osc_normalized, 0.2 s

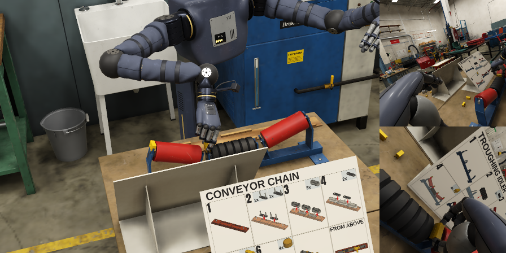R 511 -396 130, -10 -28 -96, 93 -36 1, 15, tips 15 26 124, 15 68 125, 7 45 63, -10 42 56, -22 42 51. L 655 161 336, -9 -62 -78, -50 71 -50, 96, tips 15 12 123, 21 -106 124, 4 -106 125, -13 -107 122, -28 -104 102. Camera 1650 -1204 1079, -71 47 -53, 58 81 -7

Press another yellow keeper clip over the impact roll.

[-0.004, 0.004, -0.012, 0.000, 0.000, 0.000, 1.00, 0.000, 0.000, 0.000, 0.000, 0.000, 0.000, 0.000, 0.000, 0.000, 0.000, 0.000, 0.000, 0.000, 0.000, 0.000, 0.000, 0.000, 0.000, 0.000, 0.000, 0.000, -1.00, 0.000, 0.000, 0.000, 0.000, 0.000, 0.000, 0.000, 0.000, 0.000, 0.000, 0.000, 0.000, 0.000, 0.000, 0.000]
